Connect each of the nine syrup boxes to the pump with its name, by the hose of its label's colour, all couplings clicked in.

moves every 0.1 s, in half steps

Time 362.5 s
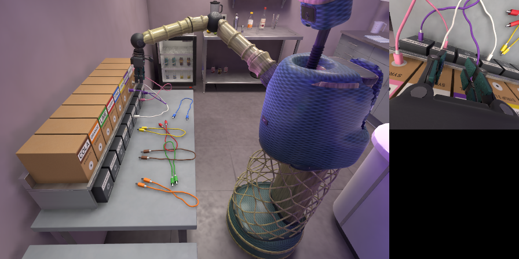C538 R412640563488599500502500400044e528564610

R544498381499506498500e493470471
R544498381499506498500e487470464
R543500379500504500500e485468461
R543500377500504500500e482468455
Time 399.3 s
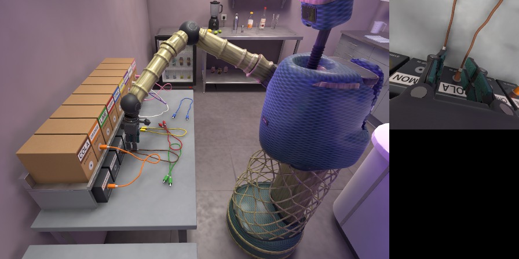C538 R423677453488599500502500400044e492565541

R512526551500502500500e504502541
R508514527
hold
R501500502
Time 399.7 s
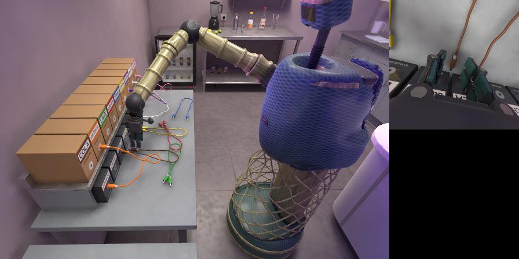C538 R425681460488599500502500400044e493565546

hold
hold
hold
R499516496500500500484
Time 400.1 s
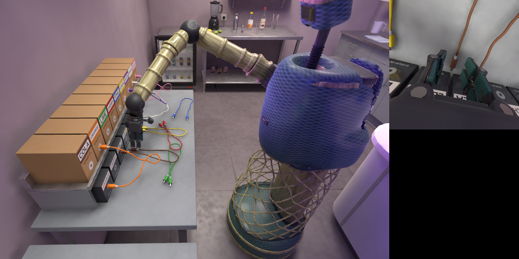C538 R425681460488599500502500400044e493565546

R500534494
R501546496
R499544498e488524489
R502536499500502500500e491520492
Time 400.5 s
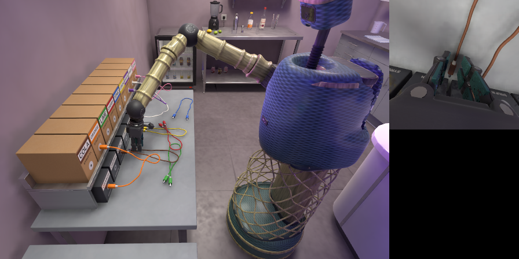C538 R424690459488599500502500400028e491569544

R500524500e494514495
R499510498e497506497
R499504498e497504499
R500504500501500502472
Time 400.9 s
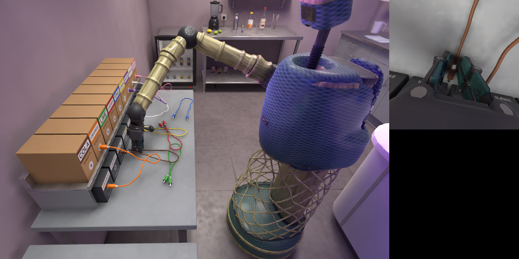C538 R424693459488599500501500400028e490571543

hold
R500504500500500500500
hold
hold
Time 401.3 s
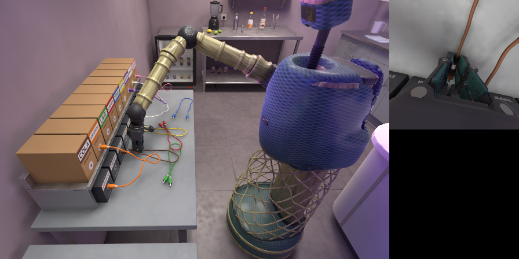C538 R424693459488599500501500400015e490571543

hold
R515472501
R530438503e521458521
R540406502e532442530
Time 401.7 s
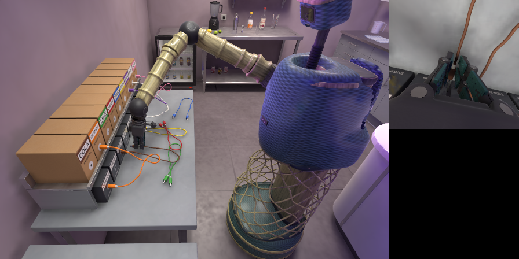C538 R427687460487599500501500400015e492566545

R548396499e536436528
R550392499e541434529
R547390496501498497500e542438527
R543388489e541442516
